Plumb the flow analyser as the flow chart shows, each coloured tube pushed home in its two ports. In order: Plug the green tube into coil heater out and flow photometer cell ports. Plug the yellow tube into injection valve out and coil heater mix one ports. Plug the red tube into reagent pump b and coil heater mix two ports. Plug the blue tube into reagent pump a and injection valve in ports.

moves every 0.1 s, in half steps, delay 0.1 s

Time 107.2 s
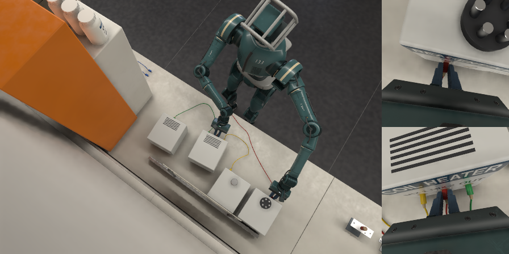C572 R519918362473582449412501548013e495868455 L600917267469587461419498559013e641838352

hold
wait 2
R502500504500500500516 L499502503502502499515
hold
L499502503500500500500
hold
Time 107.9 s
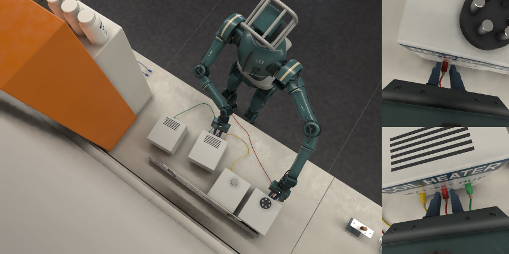C572 R519918363473582449412501548027e495868455 L600918267469587461420498559027e641838352

R500500500
hold
R501498502 L503496501
R502492504 L503492503
R507484510 L506484508
R510474517 L511472515
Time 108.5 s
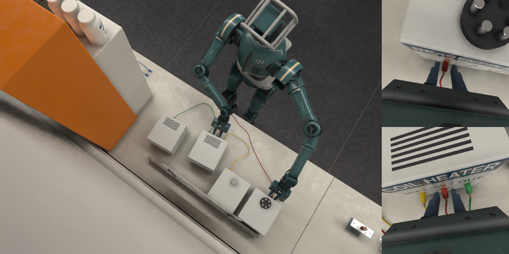C572 R519918363473582449412501547029e495868455 L600917268469587461419498559028e642837352

R511462526 L515454520
R515448533 L516440526500498500500
R515438539500492500500 L507430530500488500500
R512434543500482500500 L491426535498478501500
R505438546498472501500 L470430535496464502500
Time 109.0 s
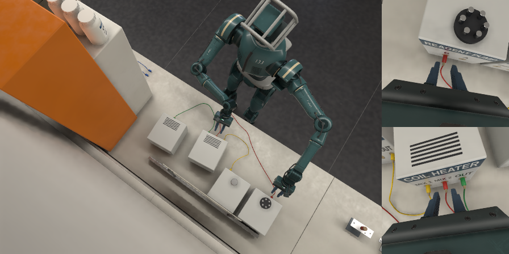C572 R523906371474582448411501545029e490865458 L603904273471586459417498556028e654832358

R499442547498460501500 L452438534495452502500
R494448551498450501500 L438442534493444503500
R494450555498444501500 L436440537490438502500
R495450563497442499500 L437440545491438500500
R496448570497440499500 L439442555491438500500
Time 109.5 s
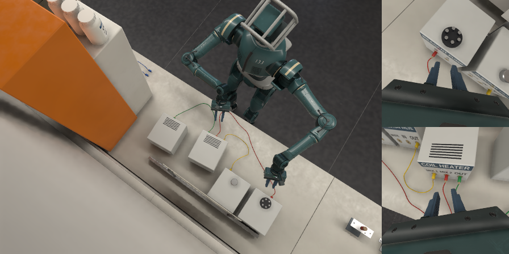C572 R522890385495580441400500508029e475858472 L590886283491583445401499515028e654828358

R496448574497442499500 L444446566491436500500
R495448583497442499500 L448446575493436499500
R496448589497442497500 L451448576494442496500
R494448595497442497500 L454450573494448496500e408456490
R491452594497446497500 L463462560497458497500
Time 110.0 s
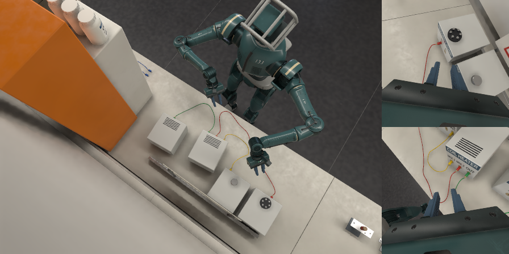C572 R520876406528578445410500456029e464850496 L575871301525578442409499459028e633820351

R490458585499452498500 L477476543499472498500
R492466567499462498500 L489490525499484498500
R496476545499474498500
R496488526501486497500
R498496510
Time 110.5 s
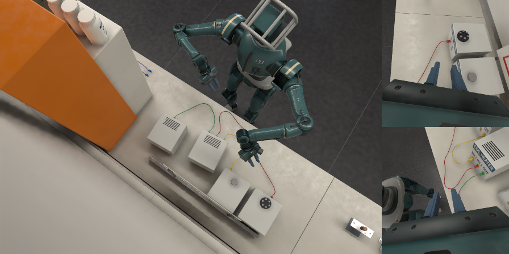C572 R518866426548577458434500425029e462846514 L569864311539576447421499439028e621814351

hold
R500500500500500500500
L500500500
hold
B500498500
B500496500
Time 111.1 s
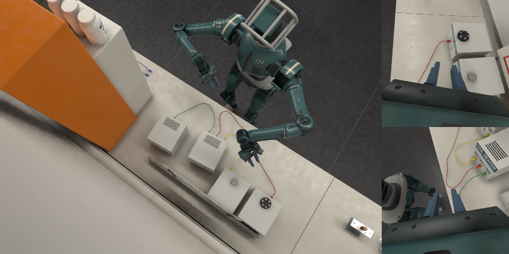C572 R518865428549577459435501424029e462846515 L569865311539576448420499439028e621814351

B500494500
B500491501
B500489501
B500487501
B500485500
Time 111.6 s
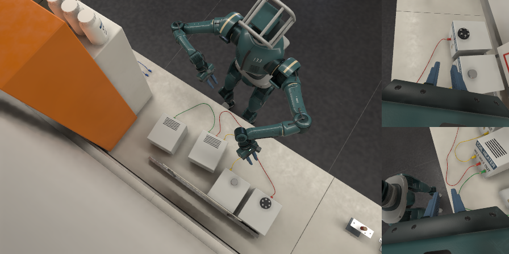C572 R515865431549577459436501424029e459846517 L567865314539576448421499439028e619814353

B500483501
B500481501
B500479501
B500478501
B500476501
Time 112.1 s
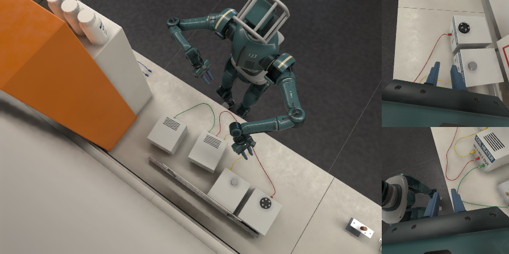C572 R508865438550577459436501423029e453846524 L560865322539576448421499439028e613814361

B500474501
B500472501
B500471502
B500469502
B500468502
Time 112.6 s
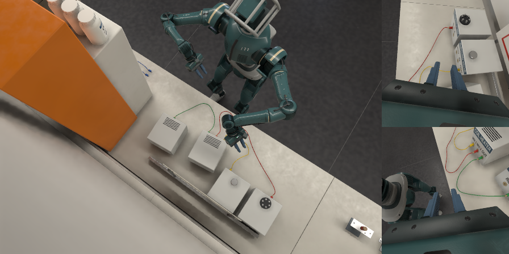C572 R498865448550577459436501423029e443846534 L551864332540576448421499439028e603814371

B500466501
B500465501
B500464502
B500464502
B500463502
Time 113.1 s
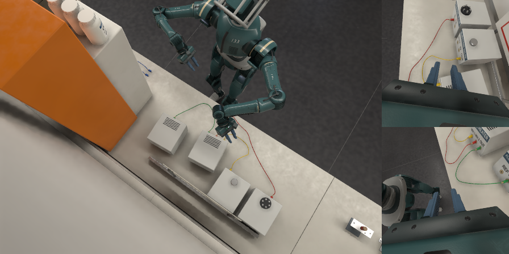C572 R485865462550577460437501423029e430846546 L539864346540576448421499438028e591814385

B500462502
B500461502
B500460502
B500460502
B500460502
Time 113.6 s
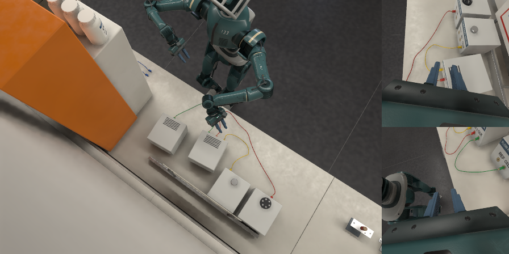C572 R471865476550577460437501422029e415846561 L525864361540576449422499437028e578814400

B500459502
B500459502
B500459502
B500460502
B500460502
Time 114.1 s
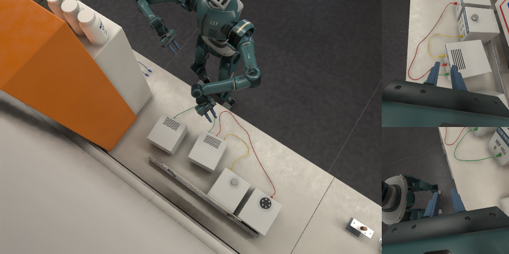C572 R455865492551577461438501422029e399846575 L511864377541576449422499437028e563814416

B500461502
B500461502
B500461502
B500462502
B500463501
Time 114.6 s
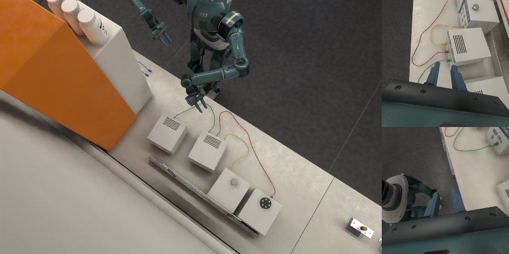C572 R441865506551577461438501421029e383846590 L497864392541576449423499436028e549814432

B500464501
B500466502
B500467502
B500468502
B500469501
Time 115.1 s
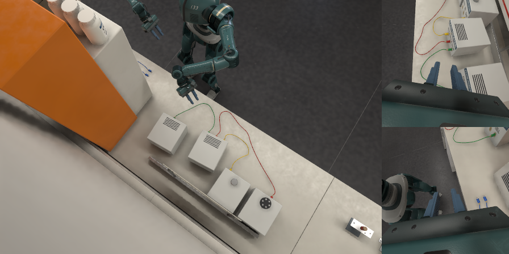C572 R428865519551577461439501421029e370846602 L484864405541576450423499436028e536814446

B500470501
B500472501
B500474502
B500475502
B500477501
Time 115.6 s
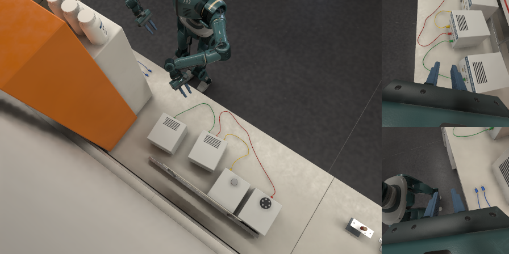C572 R417865529551577462439501420029e358846613 L474864416542576450424499435028e525814457

B500479501
B500481501
B500483501
B500485500
B500487500
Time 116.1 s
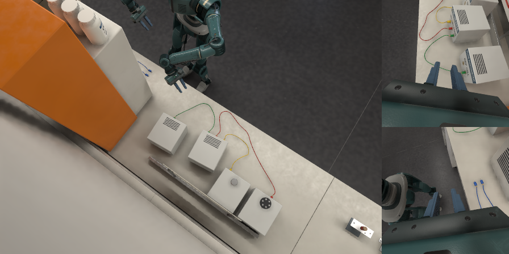C572 R409865537552577462440501420029e350846620 L467864423542576450424499435028e518814465

B500489501
B500491501
B500494500
B500496500
hold
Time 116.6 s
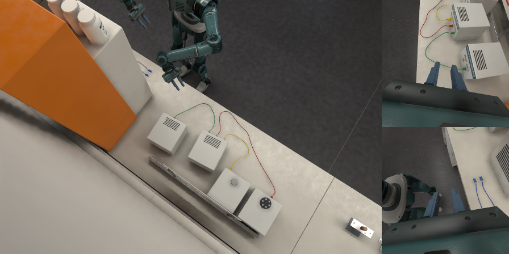C572 R406865540552577462440501420029e346846624 L464864427542576450424499435028e514814469

hold
hold
hold
hold
hold
L493506510500500500508
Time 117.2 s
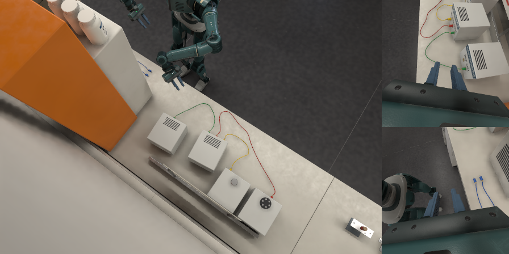C572 R406865540552577462440501420029e345846624 L464864427542576450424499435028e513814469

L483512521500498500500
L466522537501496502500
L448532551501496502500
L435540566503494501500e432500499
L427544576503492501500e417492506
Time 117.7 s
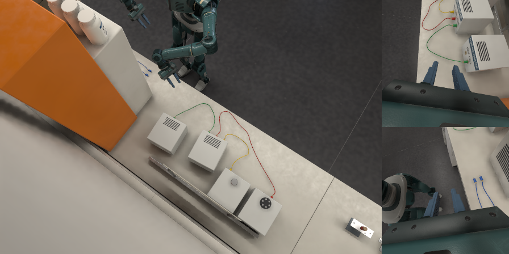C572 R406865540552577462440501420029e345846624 L455870436543576452426499433036e507816468

L424546580503492501500e410502509
L423550578503494503500e415514511
L424550575503494503500e411516517
L426550574502492504500e411508526
L424548575502492504500e409518532
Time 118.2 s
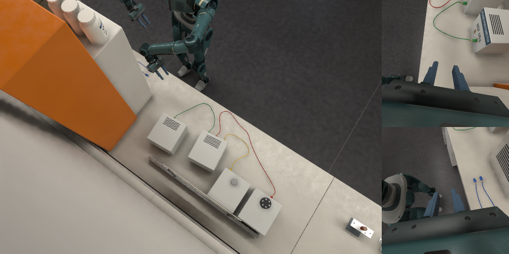C572 R406865540552577462440501420029e345846624 L434883457545578456431499428036e483817471

L424546575503494503500e412532534
L423546573503494503500e415538540
L422546572502494504500e418538547
L423548573502494504500
L423548573502494504500
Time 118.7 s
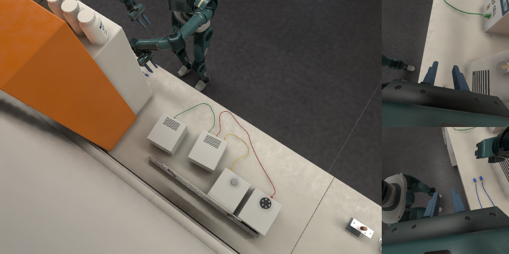C572 R406865540552577462440501420029e345846624 L413896477546580461436499423036e459825482

L429548573502492504500
L438548567502494504500
L457550547501496502500
L478550525501498502500
L500548504
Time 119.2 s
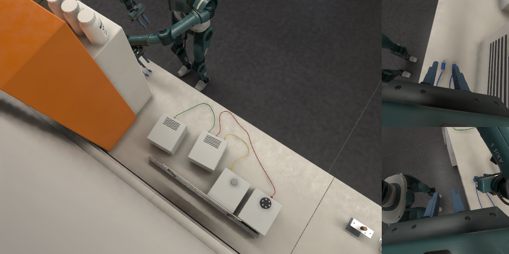C572 R406865540552577462440501420029e345846624 L397910493547581464440499420036e442838499

L514542492
L517532488
L511520491
hold
hold
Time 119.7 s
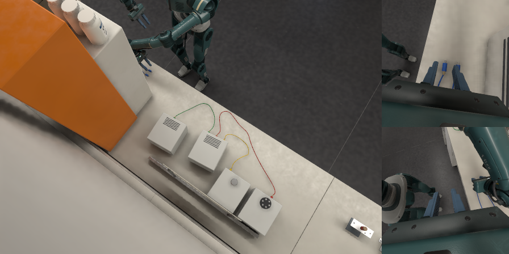C572 R406865540552577462440501420029e345846624 L400918492546581464440499420036e443843499

L500500500
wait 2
L501510497500494500500
L500520496500490500500
L500532496500490500500
L501538497500494500500
